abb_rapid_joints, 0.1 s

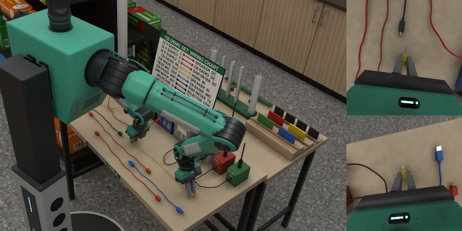R joints 51 64 -115 107 -141 64 -7, 306 -447 20, -7 -33 -94, -98 22 0, 14. L joints 47 2 -103 80 -136 92 -11, 395 -33 20, 7 34 -94, 98 -20 0, 14. Torso joints 859. Base. Camera -738 -1046 1335, 65 46 -60, 61 -79 7
T_ROB_R: MoveAbsJ [51.3,64.0,-114.7,107.4,-140.8,63.8,-6.8], vmax, fine, tool0;
T_ROB_R: g_MoveTo 13.9;
T_ROB_L: MoveAbsJ [47.2,2.3,-103.0,79.9,-136.1,91.7,-11.4], vmax, fine, tool0;
T_ROB_L: g_MoveTo 13.9;
Set_torso [859.3];
Set_base [0.0,0.0,0.0];

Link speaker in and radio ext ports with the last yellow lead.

T_ROB_R: MoveAbsJ [51.6,64.5,-114.6,108.2,-140.7,64.2,-6.9], vmax, fine, tool0;
T_ROB_R: g_MoveTo 0.0;
T_ROB_L: MoveAbsJ [47.4,2.5,-102.8,80.7,-135.9,92.2,-11.2], vmax, fine, tool0;
T_ROB_L: g_MoveTo 0.0;
Set_base [0.1,0.2,0.0];
